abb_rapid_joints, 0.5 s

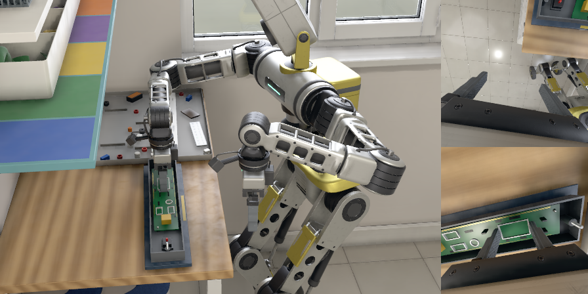R joints 79 23 -85 96 80 -92 89, 435 -50 38, 1 0 -100, -28 -96 0, 60. L joints 111 80 -91 111 -79 108 -172, 358 380 199, 0 0 -100, -42 -91 0, 110. Torso joints 357. Base. Camera 894 1469 1075, -33 -80 -51, -92 39 -1
T_ROB_R: MoveAbsJ [79.0,22.6,-84.6,95.6,79.6,-91.9,88.9], vmax, fine, tool0;
T_ROB_R: g_MoveTo 60.2;
T_ROB_L: MoveAbsJ [111.2,79.7,-90.6,110.8,-78.8,107.5,-172.3], vmax, fine, tool0;
T_ROB_L: g_MoveTo 110.0;
Set_torso [357.4];
Set_base [0.0,0.0,0.0];

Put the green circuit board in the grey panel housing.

T_ROB_R: MoveAbsJ [78.1,22.9,-84.9,95.5,78.8,-91.1,88.3], vmax, fine, tool0;
T_ROB_R: g_MoveTo 50.3;
T_ROB_L: MoveAbsJ [111.2,79.5,-90.7,110.6,-78.8,107.6,-172.3], vmax, fine, tool0;
